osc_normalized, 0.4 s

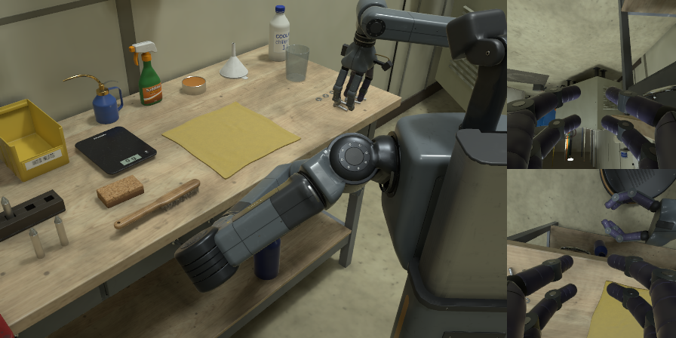R 543 154 1067, 6 9 -99, -84 54 0, 44, tips 22 -33 176, 22 31 176, -22 31 176, -22 -31 176. L 454 130 841, 63 -59 -50, 68 73 1, 32, tips 22 27 175, 22 -24 175, -22 -24 175, -22 24 175. Camera -773 424 1755, 81 1 -59, 2 -100 1

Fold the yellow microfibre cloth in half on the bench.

[0.013, 0.187, -0.102, 0.046, -0.021, 0.407, 0.47, 0.000, 0.017, -0.001, 0.000, 0.016, 0.005, 0.000, 0.016, 0.005, 0.000, -0.016, 0.005, -0.010, 0.154, 0.510, 0.069, 0.070, -0.234, 0.47, 0.000, 0.000, 0.000, 0.000, 0.000, 0.000, 0.000, 0.000, 0.000, 0.000, 0.000, 0.000]
